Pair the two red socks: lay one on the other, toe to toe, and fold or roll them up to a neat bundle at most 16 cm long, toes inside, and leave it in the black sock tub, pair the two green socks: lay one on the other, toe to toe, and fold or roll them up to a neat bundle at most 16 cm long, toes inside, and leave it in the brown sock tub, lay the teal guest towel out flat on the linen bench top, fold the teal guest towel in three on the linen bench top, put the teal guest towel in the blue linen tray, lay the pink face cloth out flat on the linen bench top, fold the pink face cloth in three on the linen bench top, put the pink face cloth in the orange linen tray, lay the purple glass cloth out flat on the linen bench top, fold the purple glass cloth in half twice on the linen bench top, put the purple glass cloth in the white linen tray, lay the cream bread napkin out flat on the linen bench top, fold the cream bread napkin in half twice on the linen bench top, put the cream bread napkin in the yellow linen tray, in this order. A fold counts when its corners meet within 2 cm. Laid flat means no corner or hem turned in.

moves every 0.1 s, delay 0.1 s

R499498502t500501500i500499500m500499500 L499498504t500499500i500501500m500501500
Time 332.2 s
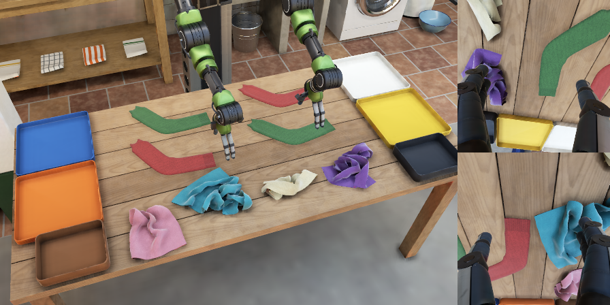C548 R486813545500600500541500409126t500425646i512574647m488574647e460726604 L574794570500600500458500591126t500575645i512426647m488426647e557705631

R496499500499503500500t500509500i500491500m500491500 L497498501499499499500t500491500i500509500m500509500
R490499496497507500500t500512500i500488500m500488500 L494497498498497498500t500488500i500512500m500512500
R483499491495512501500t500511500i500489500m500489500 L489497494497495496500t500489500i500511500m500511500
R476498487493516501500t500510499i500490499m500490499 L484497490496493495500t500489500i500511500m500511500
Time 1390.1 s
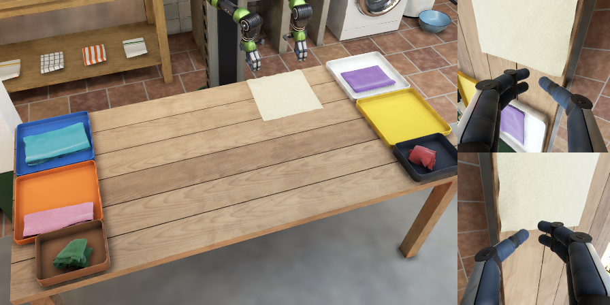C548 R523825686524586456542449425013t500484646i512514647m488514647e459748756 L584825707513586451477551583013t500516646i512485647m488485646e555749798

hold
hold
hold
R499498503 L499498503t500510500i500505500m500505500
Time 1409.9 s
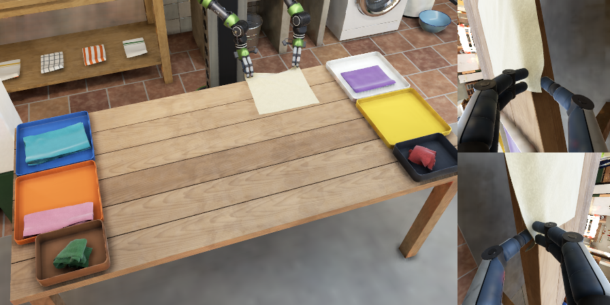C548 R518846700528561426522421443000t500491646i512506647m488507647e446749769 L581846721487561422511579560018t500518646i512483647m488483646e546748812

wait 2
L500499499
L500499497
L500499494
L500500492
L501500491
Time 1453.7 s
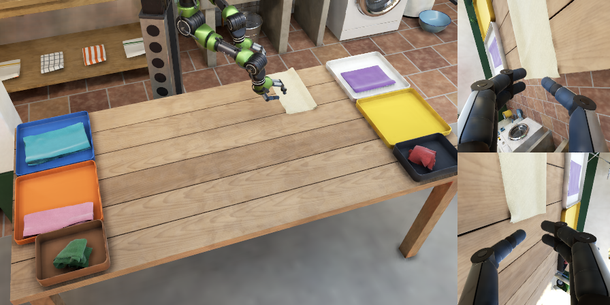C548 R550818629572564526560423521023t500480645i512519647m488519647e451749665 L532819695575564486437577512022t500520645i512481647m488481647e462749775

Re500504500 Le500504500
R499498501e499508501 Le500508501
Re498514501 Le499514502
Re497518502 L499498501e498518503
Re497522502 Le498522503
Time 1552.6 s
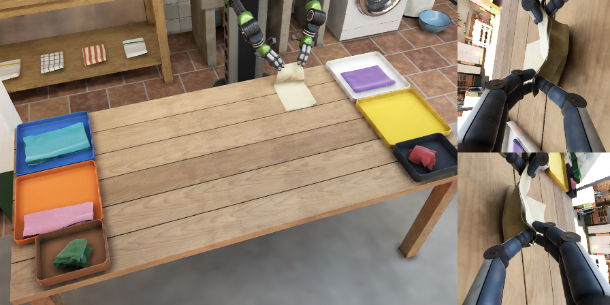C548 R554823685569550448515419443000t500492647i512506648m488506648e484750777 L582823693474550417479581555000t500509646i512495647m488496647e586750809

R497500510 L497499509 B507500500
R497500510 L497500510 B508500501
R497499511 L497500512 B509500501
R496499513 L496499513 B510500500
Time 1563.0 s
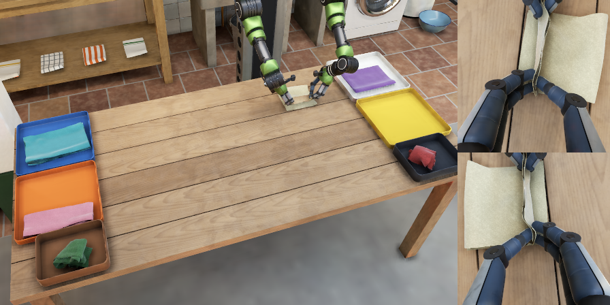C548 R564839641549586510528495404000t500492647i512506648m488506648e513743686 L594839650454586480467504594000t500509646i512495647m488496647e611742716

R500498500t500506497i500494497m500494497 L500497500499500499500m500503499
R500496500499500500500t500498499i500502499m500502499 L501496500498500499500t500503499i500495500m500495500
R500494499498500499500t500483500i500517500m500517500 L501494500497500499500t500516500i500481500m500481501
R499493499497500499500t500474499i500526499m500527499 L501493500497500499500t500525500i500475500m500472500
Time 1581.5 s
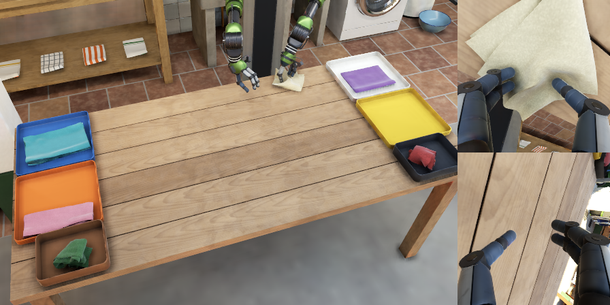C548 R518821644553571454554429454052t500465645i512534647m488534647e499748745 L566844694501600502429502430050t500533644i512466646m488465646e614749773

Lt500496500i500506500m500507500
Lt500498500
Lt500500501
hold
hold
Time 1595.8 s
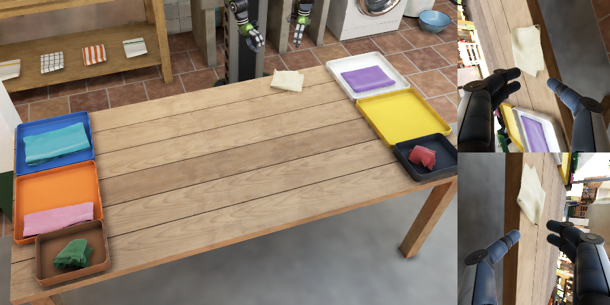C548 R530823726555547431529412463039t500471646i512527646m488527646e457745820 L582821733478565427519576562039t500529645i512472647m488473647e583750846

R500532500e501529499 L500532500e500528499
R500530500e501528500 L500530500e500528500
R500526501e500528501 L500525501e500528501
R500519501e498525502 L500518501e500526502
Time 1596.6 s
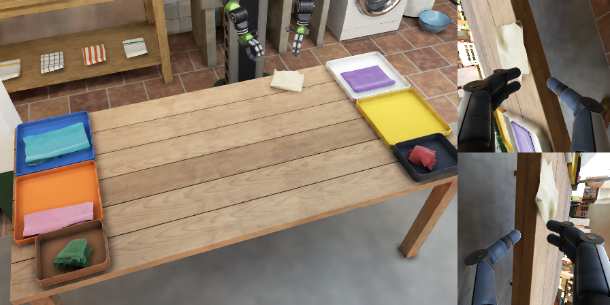C548 R530836726555547431529412463039t500471646i512527646m488527646e456760820 L582834733478565427519576562039t500529645i512472647m488473647e583766846

R502499498500498500500 L501497492501500500500
R506498497500497500500 L502492483
R510498494500495500500 L504486470502499499500
R513497492500493500500 L505482461503499499500
R514497491500491500500 L504483454504498498500
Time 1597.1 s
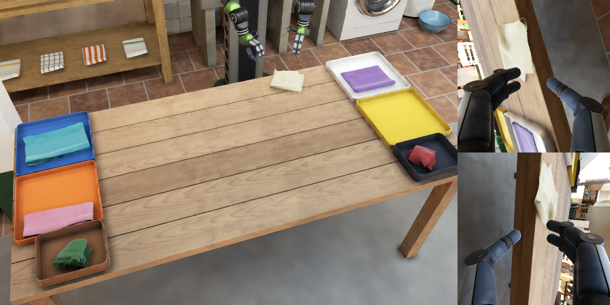C548 R532836725557547432530412464039t500471646i512527646m488527646e457760819 L582833729478565427519576563039t500529645i512472647m488473647e584767842

R514497492500491500500 L502485450505498498500
R514497493500491500500 L500490448505498498500
R513498494500492501500 L499495447505499499500
R512498495500493501500 L497498447505499499500
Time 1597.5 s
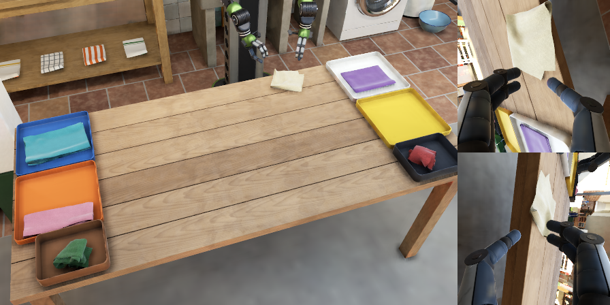C548 R537835722563547438533412467039t500471646i512527646m488527646e461762817 L584828713481569430519572567039t500529645i512472647m488473647e585768826

R511498495501494501500 L495500447505499499500
R510498496501494501500 L493501447505498498500
R510498497501494501500 L492502448506498498500
R510498497501494501500 L491503449506498498500
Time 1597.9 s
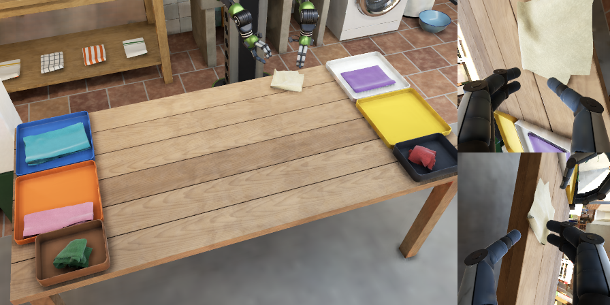C548 R541835721567548443537412469039t500471646i512527646m488527646e463764814 L582828696482573434519568571039t500529645i512472647m488473647e586767806

R510498497501494501500 L490505450506499498500
R510497496501493502500 L490509455505499499500
R510496495502492502500 L491513462
R509496496502492503500 L494516473
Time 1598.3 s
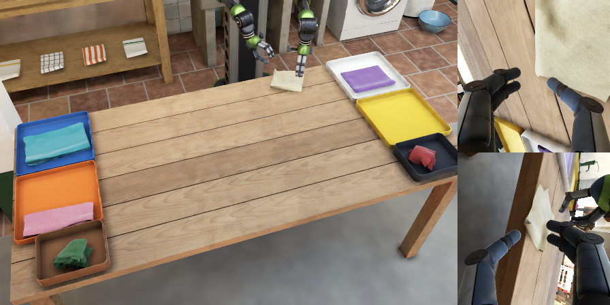C548 R544834719570550448540413470039t500471646i512527646m488527646e466765811 L580830679485578439519563575039t500529645i512472647m488473647e585760785

R506497497502493502500 L496516483
R504497499501495502500 L498512492
hold
hold
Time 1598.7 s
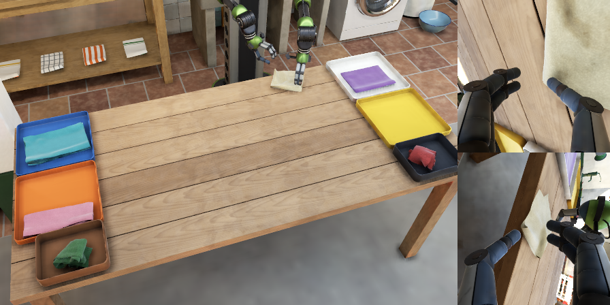C548 R546833718572553455545415472039t500471646i512527646m488527646e468766808 L578836672485578440518562576039t500529645i512472647m488473647e585754775

hold
hold
L500502500
L500505500
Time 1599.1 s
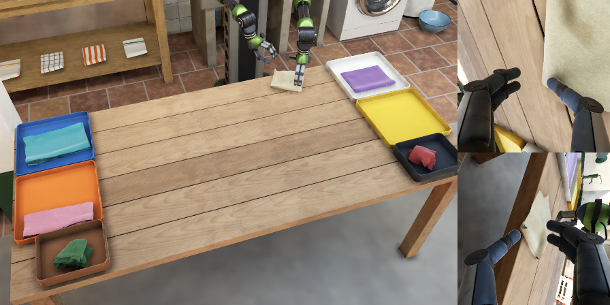C548 R546833718572553456545415472039t500471646i512527646m488527646e468766808 L578836672485578440518562576039t500529645i512472647m488473647e584754774

L500506500
L499506500
L499505500
L499503499
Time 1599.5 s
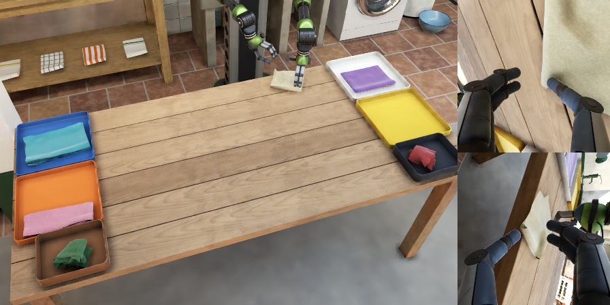C548 R546833718572553456545415472039t500471646i512527646m488527646e468766808 L578838671485578440518562576039t500529645i512472647m488473647e584753773

L500502499
L500501498
L499500498
L499500497
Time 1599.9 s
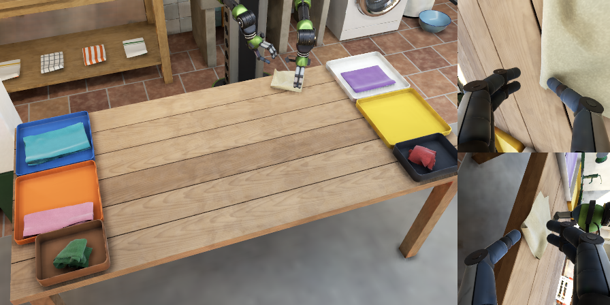C548 R546833718572553456545415472039t500471646i512527646m488527646e468766808 L578839671485578440518562576039t500529645i512472647m488473647e584752771

L499499497
L499499497
L499499497
L499499497
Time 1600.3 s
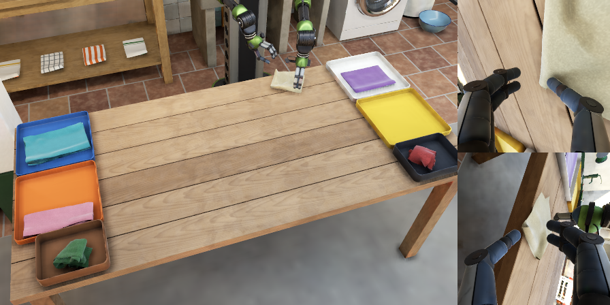C548 R546833718572553456545415472039t500471646i512527646m488527646e468766808 L578839669485579440518562576039t500529645i512472647m488473647e584751769

L499499496
L499499497t500500501
L499499498
hold
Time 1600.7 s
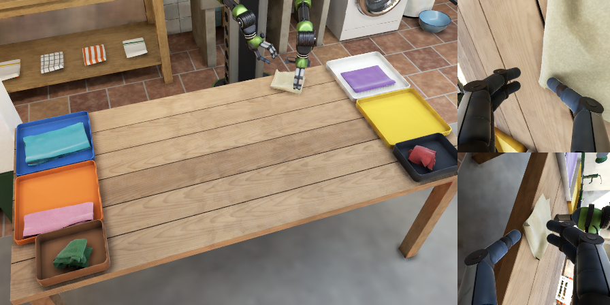C548 R546833718572553456545415472039t500471646i512527646m488527646e468766808 L577839668485579440518562576039t500529645i512472647m488473647e584750767

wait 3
L500500501t500501500
L501500501500499500500t500501499
L502500502
L503500502500497500500
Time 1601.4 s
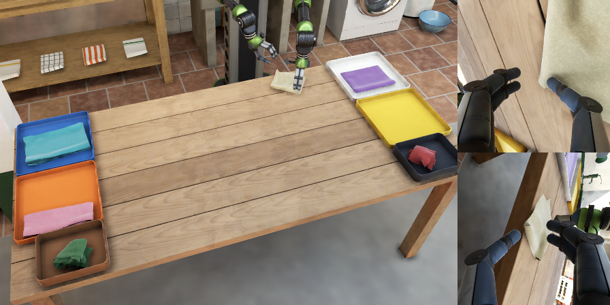C548 R546833718572553456545415472039t500471646i512527646m488527646e468766808 L577839668486579440518562576039t500529645i512472647m488473647e584749767

L503500503500496500500
L504499504500495500500
L505499505500495500500
L506499505500494500500
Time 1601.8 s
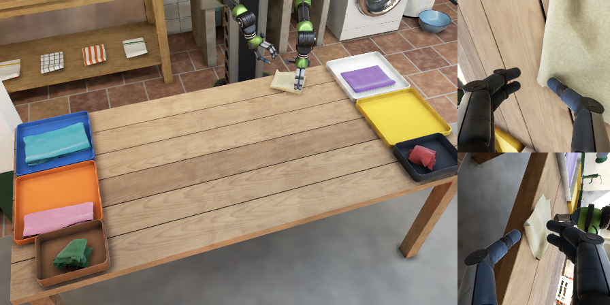C548 R546833718572553456545415472039t500471646i512527646m488527646e468766808 L578840668488579439515562577040t500529645i512472647m488473647e584750767

L506499505500494500500
L506499506500494500500
L506499505500494500500
L506499506500494500500
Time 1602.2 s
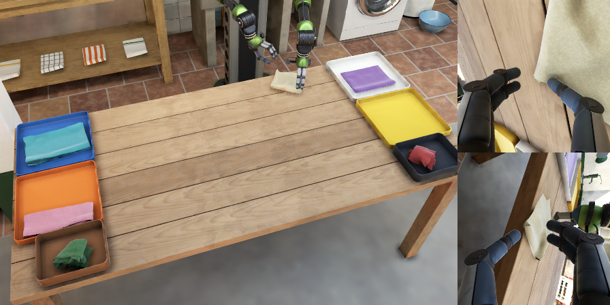C548 R546833718572553456545415472039t500471646i512527646m488527646e468766808 L580839670492579439510562578040t500529645i512472647m488473647e584751770

L506500506500494500500
L505500506500494500500
L505499505500494500500
L505499506500494500500
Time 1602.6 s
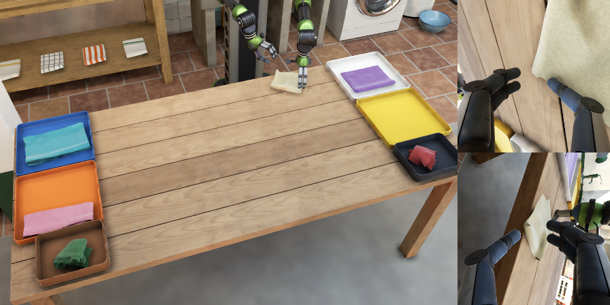C548 R546833718572553456545415472039t500471646i512527646m488527646e468766808 L582840671496579439504561579040t500529645i512472647m488473647e585753772

L505499506500493500500
L505500506500493500500
L505499506500493500500
L505499506500494500500
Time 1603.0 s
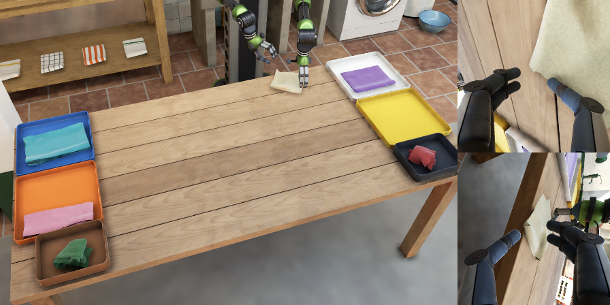C548 R546833718572553456545415472039t500471646i512527646m488527646e468766808 L584840673501579439499561579040t500529645i512472647m488473647e585754774

L505499506500494500500
hold
hold
hold
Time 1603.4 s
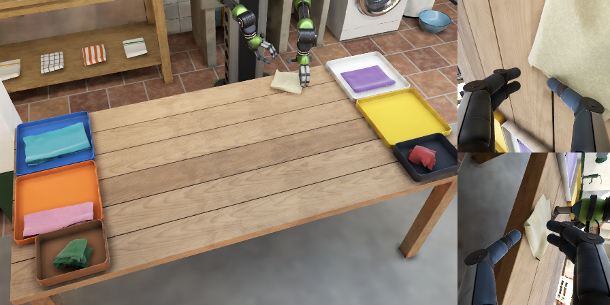C548 R546833718572553456545415472039t500471646i512527646m488527646e468766808 L585840674504579439494561579040t500529645i512472647m488473647e585755776

hold
R498496496500499500500t500504500i500496500m500496500 L501497503499501500500t500497500i500504500m500504500
R496492491501498501500t500508500i500493500m500493500 L501495505499503500500t500489500i500510500m500505500
R495486483501496502500t500507498i500495499m500495499 L502492508499506500500i500510500m500505500
R495482477502494503500t500503500i500498500m500498500 L502490510499508500500t500496500i500505500m500505500
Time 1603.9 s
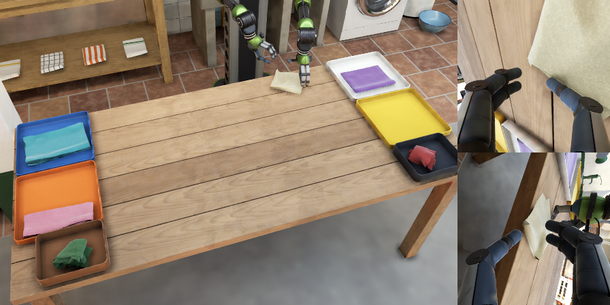C548 R546832717573553457546415472033t500475646i512524646m488524646e469766807 L585839675504579439494562579033t500526645i512476647m488475647e585756777

R497482472502493504500t500504500i500496500m500496500 L503491513499509500500t500497500i500503500m500505500
R500484470502493505500 L503492515498510500500t500500501i500501500m500501500
R505488469502492505500i500496500m500496500 L503495517498512500500t500493498i500506498m500504498
R509491469502491505500t500507498i500495499m500495499 L503496518498514500500t500499500i500501500m500503500
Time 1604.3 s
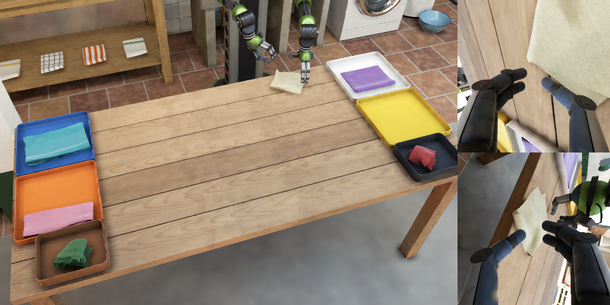C548 R545827709573557463551418474023t500480645i512520646m488520646e474767801 L586836678498578438502562578021t500520645i512482647m488480647e586759783

R512493469502490505500t500516493i500488496m500488496 L503498519498516500500t500493497i500505498m500506498
R514495469502490505500t500503499i500498499m500498499 L504499520497516500500t500502501i500498501m500501501
R516496468502490505500t500494502i500503501m500503501 L504499520497516500500
R516496468502491505500m500506503 L503499519497516501500
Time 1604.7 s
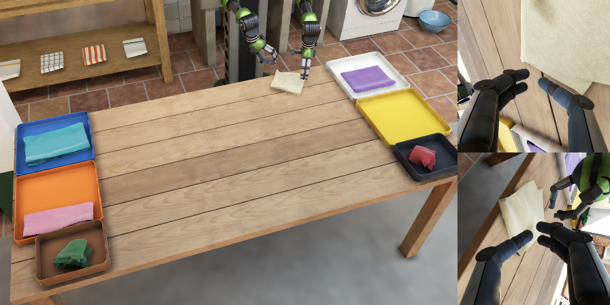C548 R548825699574562472558421478003t500491641i512511644m488512644e481768789 L587836684488577437515564575013t500515644i512485645m488484645e587762790

R516497468501491505500 L503499518498516501500
R517498470501491505500t500498501i500501501 L503499515498516501500
R519499472501492504500 L502501514498514501500
R522501474501493503500 L501501512498513500500
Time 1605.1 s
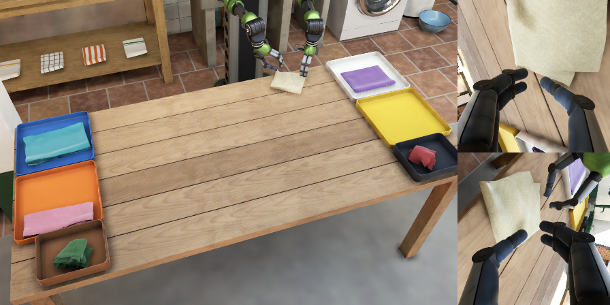C548 R554825689573566481564425483019t500482645i512517646m488518647e488767774 L587836689476575438527566570018t500518645i512483647m488483647e588764796

R524503477501494503500 L500502511498511500500
R527505479500494503500 L500502509498511501500
R528507482500494503500 L500502507498510501500
R530509484500495502500 L500503507499510501500
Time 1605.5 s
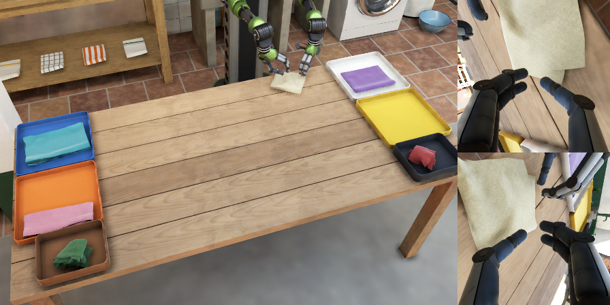C548 R561826681572569487567427487019t500481645i512517647m488518647e494764762 L587836693467573441536568564018t500518645i512483647m488483647e589765799

R530511487500495502500 L500504506499509501500
R529513489500496502500 L499504506499508501500
R526516492 L499504504
R522517494 L499505504
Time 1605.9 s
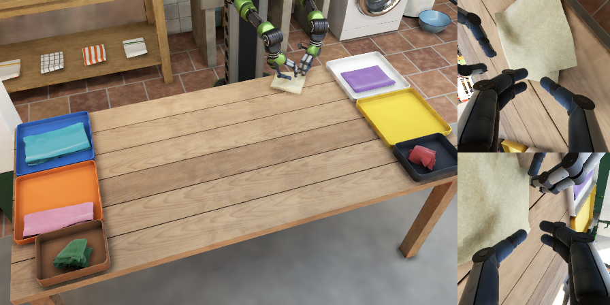C548 R571830676571570491570429491019t500481645i512517647m488518647e502759752 L587837694460572443541569559018t500518645i512483647m488483647e589765799

R517516497 L499504503
R512512499 L498503502
R507507501
R503503501
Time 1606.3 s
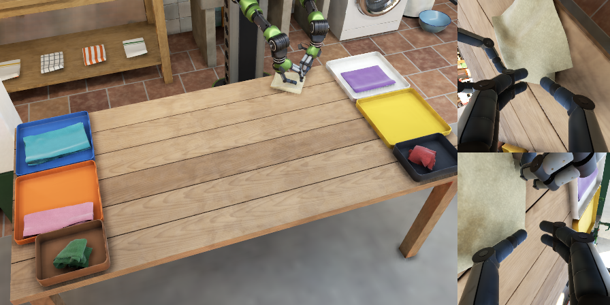C548 R578835674570571492570429492019t500481645i512517647m488518647e507754747 L587839695459572444542570558018t500518645i512483647m488483647e589765799

hold
hold
hold
R503500499 L502501500
R505501498 L503503499
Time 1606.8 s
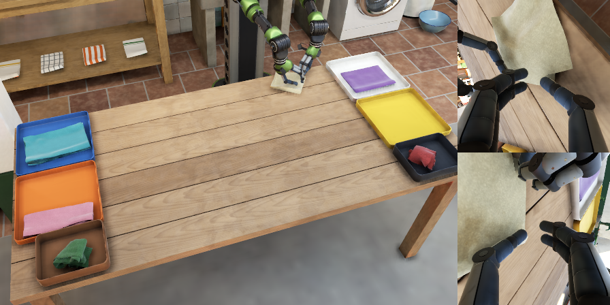C548 R578836674570571492570429492019t500481645i512517647m488518647e508753746 L587839695459572444542570558018t500518645i512483647m488483647e589765799

R505503496 L503505499
R502504496 L502505500
R500505497 L501505501
R499505497 L500504501
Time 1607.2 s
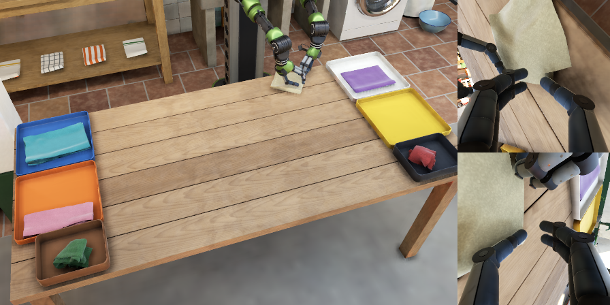C548 R580837673570571492570429492019t500481645i512517647m488518647e510751743 L588841695459572444542570558018t500518645i512483647m488483647e590765798

R498504498 L499504501
R498504498 L499503501
R498503499
R499502499 L500502501
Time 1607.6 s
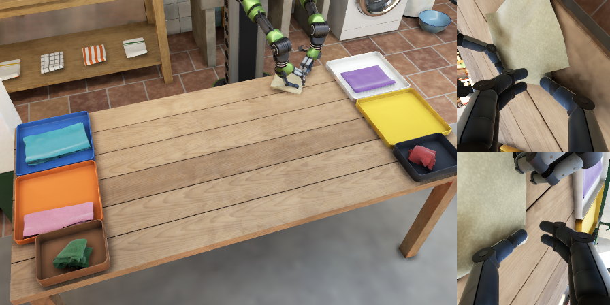C548 R580839672570571492570429492019t500481645i512517647m488518647e511750741 L588842695459572444542570558017t500518645i512483647m488483647e590765798

R499502499
R500502500 Lt500502501
Lt500503501
R499501501 Lt500504501
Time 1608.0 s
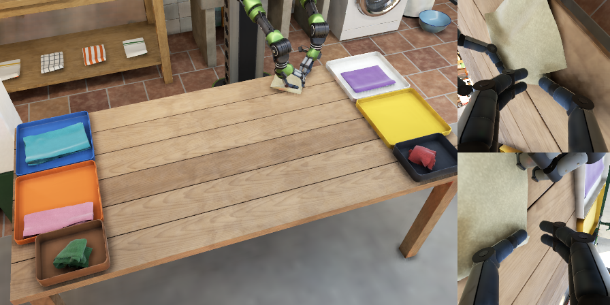C548 R580840671570571492570429492019t500481645i512517647m488518647e512748740 L588843695459572444542570558016t500516645i512483647m488483647e590765798

R499500500
R499500499 Lt500505502
R498499498
R498499497 Lt500505502
